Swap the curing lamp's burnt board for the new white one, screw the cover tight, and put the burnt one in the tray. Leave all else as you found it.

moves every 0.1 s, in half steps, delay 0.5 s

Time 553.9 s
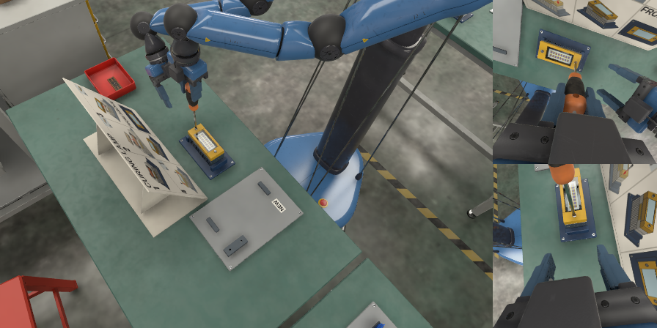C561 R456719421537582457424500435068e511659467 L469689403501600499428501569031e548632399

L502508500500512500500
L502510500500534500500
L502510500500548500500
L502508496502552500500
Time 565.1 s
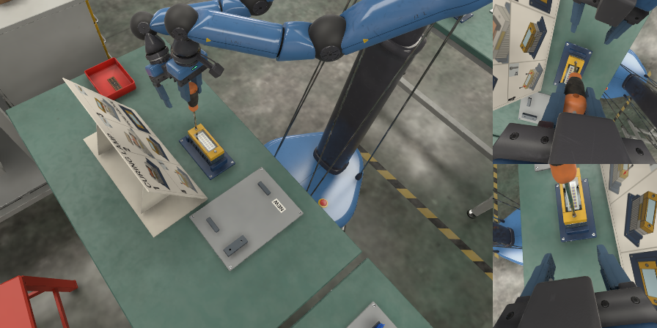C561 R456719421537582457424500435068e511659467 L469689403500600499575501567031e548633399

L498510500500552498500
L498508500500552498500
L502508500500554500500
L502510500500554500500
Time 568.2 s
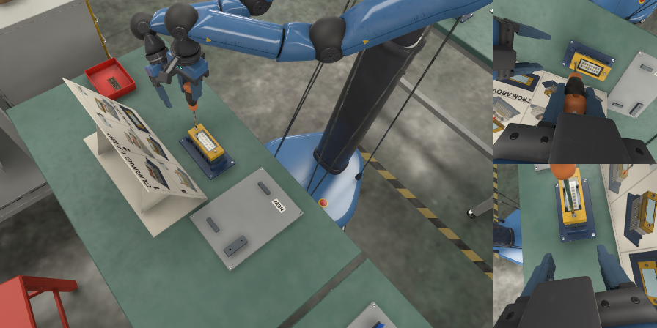C561 R456719421537582457424500435068e511659467 L469688403500600501577500437031e549633399

L500498500500416500500
L500498500500418500500
L500498498500418500500
L502500498500416500500
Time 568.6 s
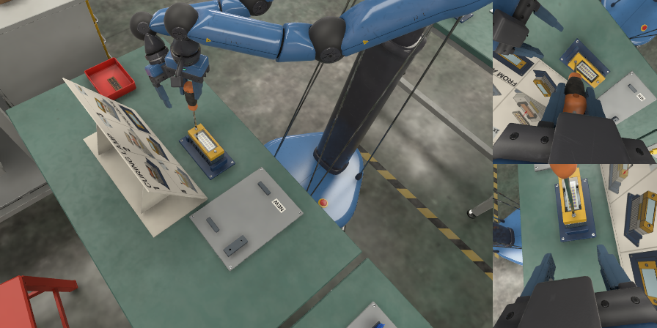C561 R456719421537582457424500435068e511659467 L469688403500600500598500482031e549634399

L502500500500416500500
L502498504498416500500
L500498504498416500500
L500498500500418500500
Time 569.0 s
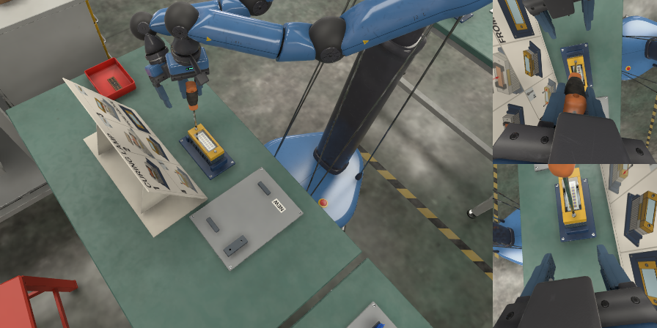C561 R456719421537582457424500435068e511659467 L469687403500600499590500544031e549634399

L500500498500418500500
L500500498500416500500
L500500500500416500500
L502498500500416500500
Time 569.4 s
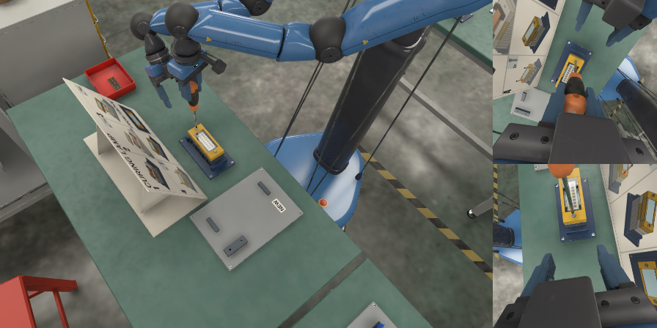C561 R456719421537582457424500435068e511659467 L469687403500600499545501589031e549633399

L502498500500416500500
L502500498500416500500
L500500500500424500500
L500498500500454500500
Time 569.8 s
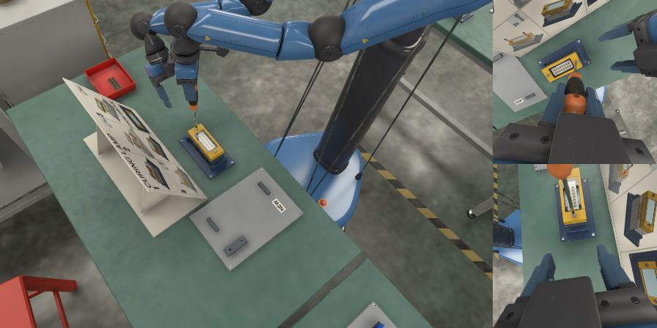C561 R456719421537582457424500435068e511659467 L469688403501600499483501599031e548633399

L500498500500484500500
hold
hold
hold
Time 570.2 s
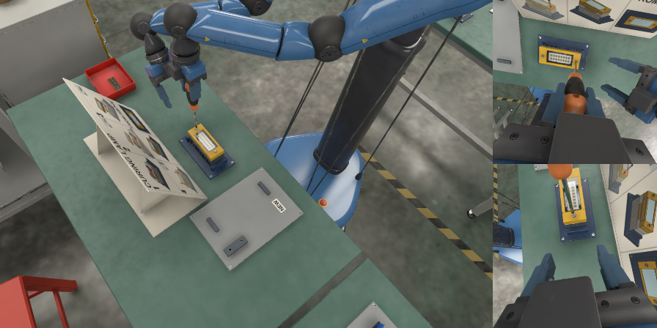C561 R456719421537582457424500435068e511659467 L469688402502600500428501569031e548633399

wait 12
L498500500
hold
hold
hold
hold
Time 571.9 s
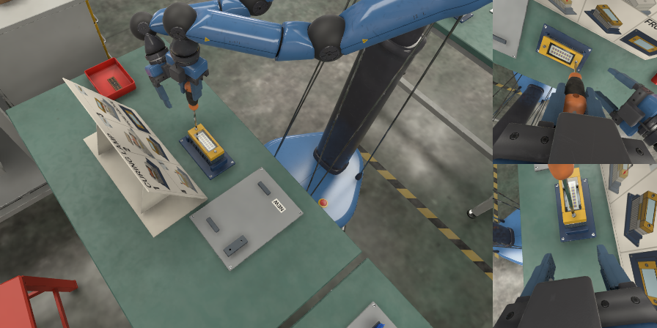C561 R456719421537582457424500435068e511659467 L469688402502600500419501559031e548632399

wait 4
L500502500
L502504500
L502504500
L500504502
L500504500
L500506500
